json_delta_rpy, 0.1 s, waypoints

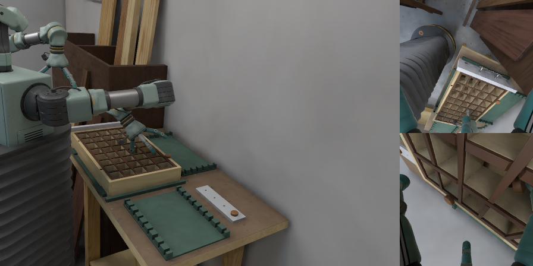R 456 -318 81, 19 -68 -70, 74 57 -36, 142, tips 0 -95 138, 84 48 137, -82 48 139. L 445 211 264, 0 -1 -100, 89 45 0, 142, tips 0 109 127, 95 -55 129, -95 -55 129. Base. Camera -691 -1046 715, 85 38 -37, 44 -89 11

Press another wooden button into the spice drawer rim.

{"right": {"position": {"x": -0.2, "y": -1.3, "z": 0.9}, "rotation": {"roll": -0.9, "pitch": -0.2, "yaw": 0.0}, "thumb": {"thumb_x": 0.0, "thumb_y": -0.2, "thumb_z": -0.1}, "index": {"index_x": -7.1, "index_y": -5.1, "index_z": 5.0}, "middle": {"middle_x": 0.6, "middle_y": -0.1, "middle_z": 0.1}}, "left": {"position": {"x": -0.1, "y": -1.0, "z": 0.2}, "rotation": {"roll": 0.3, "pitch": -0.2, "yaw": 0.9}, "thumb": {"thumb_x": 0.0, "thumb_y": 0.1, "thumb_z": -0.1}, "index": {"index_x": 0.9, "index_y": -0.6, "index_z": -1.0}, "middle": {"middle_x": -0.9, "middle_y": -0.6, "middle_z": -1.0}}, "base": {"forward": -0.2, "left": -0.2, "turn_left": 0.0}}
